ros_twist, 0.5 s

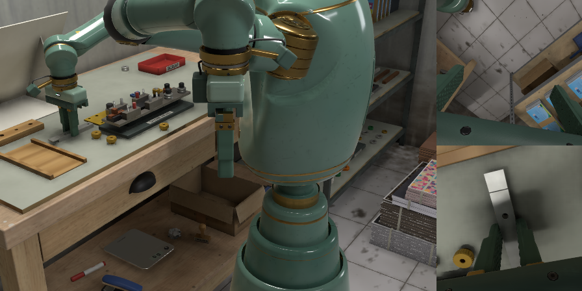R 596 -45 27, 0 1 -100, 82 -58 -1, 19. L 184 578 276, 0 0 -100, 0 100 0, 110. Base. Camera 181 1317 638, 2 -90 -43, -100 -1 -1

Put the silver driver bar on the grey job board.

right_twist: {linear: {x: -0.001, y: 0.002, z: -0.001}, angular: {x: 0.00, y: 0.00, z: 0.00}}
right_gripper: {position: 0.030}
left_twist: {linear: {x: 0.000, y: 0.000, z: 0.000}, angular: {x: 0.00, y: 0.00, z: 0.00}}
left_gripper: {position: 0.110}
cmd_vel: {linear: {x: 0.000, y: 0.000}, angular: {z: 0.000}}
